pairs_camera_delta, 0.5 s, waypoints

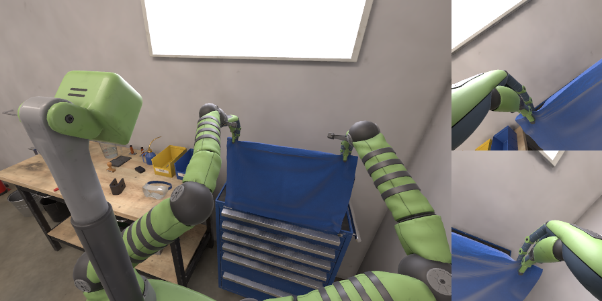R 488 21 853, 18 67 72, 46 -71 54, 0, tips 14 26 147, 26 40 142, 5 42 144. L 43 -57 986, 18 67 72, -46 71 -54, 0, tips 14 -27 147, 22 -43 143, 5 -40 143. Camera 1761, -1 -88 -48

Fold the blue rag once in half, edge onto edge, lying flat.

R: position x=+34 y=+21 z=+123 rotation rx=+1.2 ry=+0.3 rz=-0.6 thumb thumb_x=+3 thumb_y=+32 thumb_z=-3 index index_x=-7 index_y=-12 index_z=-6 middle middle_x=+1 middle_y=-11 middle_z=-6 | L: position x=+35 y=+22 z=+126 rotation rx=+1.1 ry=+0.3 rz=-0.6 thumb thumb_x=+2 thumb_y=-30 thumb_z=-3 index index_x=-4 index_y=+16 index_z=-9 middle middle_x=+0 middle_y=+9 middle_z=-5
